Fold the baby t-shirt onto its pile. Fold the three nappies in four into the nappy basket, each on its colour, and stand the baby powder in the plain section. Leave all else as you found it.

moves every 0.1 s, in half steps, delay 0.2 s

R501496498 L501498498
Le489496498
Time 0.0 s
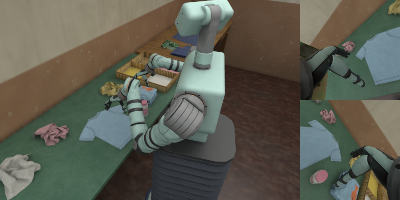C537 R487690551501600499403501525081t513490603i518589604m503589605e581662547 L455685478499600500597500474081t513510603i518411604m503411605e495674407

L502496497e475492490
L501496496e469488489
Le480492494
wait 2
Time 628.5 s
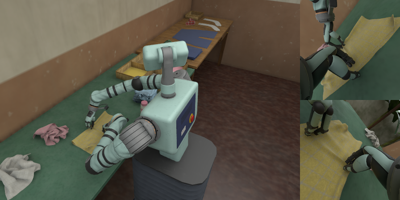C537 R407749508500600501452501412000t513531605i518547606m503541606e484682539 L436749493495600503586506450024t513489604i518452607m504454606e439712408

Lt500494500i500505499m500502499
R503502502 Lt500489499i500507498m500503498
Lt500486499i500509497m500504497
Lt500496501i500502500m500501500
R503504502 Lt500495501i500502500
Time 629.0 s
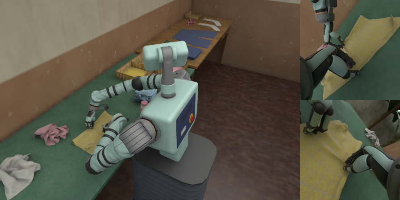C537 R407749508500600501452501412000t513531605i518545605m503541606e484682539 L436749493495600503586506450013t513483604i518458605m503458605e439712408

Lt500495501
L501504498t500493500
Lt500492500
L498506499t500491500i500501500
Lt500491500
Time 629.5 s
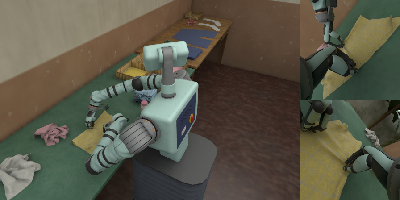C537 R407749509500600501452501412000t513531605i518545605m503542606e484682539 L437749493495600503586505450005t513477605i518461604m503459605e439712408

R502506501 L497504501t500489499
Lt500487499
Lt500488499
L498504499t501488498
R502504501 Lt501490497i500501499m500502499
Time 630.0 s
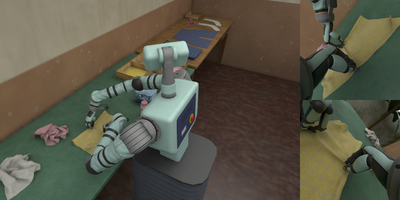C537 R407749509500600501452501412000t513531605i518545605m503542606e484682539 L437749493496600502586505450000t512471606i518462604m503458606e439712408

Lt502487496i499505498m500505498
Lt502484495i499508497m500506498
hold
Lm501503499
hold
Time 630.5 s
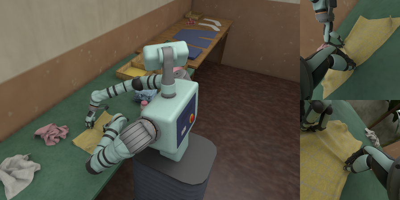C537 R407749509500600501452501412000t513531605i518545605m503542606e484682539 L437749493495600502586505450000t511466606i518461604m503461605e439712408

L498504499
hold
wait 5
R502498501t501516494i499491496m501494497 L499498497t503484494i498509496m500503498
R502492501t503524489i499485493m502491495 L499492497t504475489i497514493m500506496
R502484501t504531484i498480490m502488493 L499482497t505468484i495518490m501509495
